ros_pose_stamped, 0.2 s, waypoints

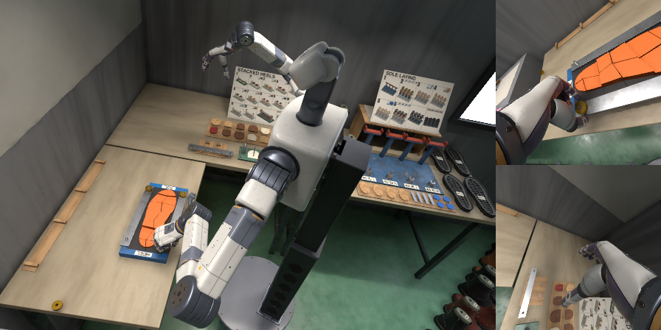R 538 -317 432, 0 0 -100, 100 0 0, 96, tips 15 -12 123, 21 106 124, 4 106 125, -13 107 122, -28 104 102. L 350 296 50, 0 0 -100, -83 -56 0, 24, tips 15 -20 125, 15 -73 125, 6 -44 74, -10 -40 66, -21 -39 60. Camera -39 786 1066, 22 -70 -68, -89 -43 16
right_pose: {position: {x: 0.5381, y: -0.3170, z: 0.4320}, orientation: {x: -0.707, y: -0.707, z: 0.000, w: 0.000}}
right_gripper: {position: 0.0960}
right_thumb: {thumb_x: 0.0150, thumb_y: -0.0120, thumb_z: 0.1231}
right_index: {index_x: 0.0211, index_y: 0.1056, index_z: 0.1242}
right_middle: {middle_x: 0.0040, middle_y: 0.1062, middle_z: 0.1253}
right_ring: {ring_x: -0.0125, ring_y: 0.1067, ring_z: 0.1216}
right_little: {little_x: -0.0281, little_y: 0.1044, little_z: 0.1022}
left_pose: {position: {x: 0.3503, y: 0.2960, z: 0.0504}, orientation: {x: 0.883, y: -0.469, z: -0.002, w: 0.001}}
left_gripper: {position: 0.0236}
left_thumb: {thumb_x: 0.0149, thumb_y: -0.0200, thumb_z: 0.1246}
left_index: {index_x: 0.0153, index_y: -0.0734, index_z: 0.1252}
left_middle: {middle_x: 0.0059, middle_y: -0.0438, middle_z: 0.0740}
left_ring: {ring_x: -0.0099, ring_y: -0.0403, ring_z: 0.0660}
left_little: {little_x: -0.0212, little_y: -0.0392, little_z: 0.0595}

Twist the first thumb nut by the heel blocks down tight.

right_pose: {position: {x: 0.5379, y: -0.3174, z: 0.4320}, orientation: {x: -0.708, y: -0.706, z: 0.000, w: 0.000}}
left_pose: {position: {x: 0.3502, y: 0.2959, z: 0.0504}, orientation: {x: 0.883, y: -0.470, z: -0.002, w: 0.002}}
left_gripper: {position: 0.0152}
left_thumb: {thumb_x: 0.0150, thumb_y: -0.0257, thumb_z: 0.1242}
left_index: {index_x: 0.0154, index_y: -0.0677, index_z: 0.1252}
left_middle: {middle_x: 0.0058, middle_y: -0.0441, middle_z: 0.0735}
left_ring: {ring_x: -0.0100, ring_y: -0.0402, ring_z: 0.0658}
left_little: {little_x: -0.0209, little_y: -0.0396, little_z: 0.0593}
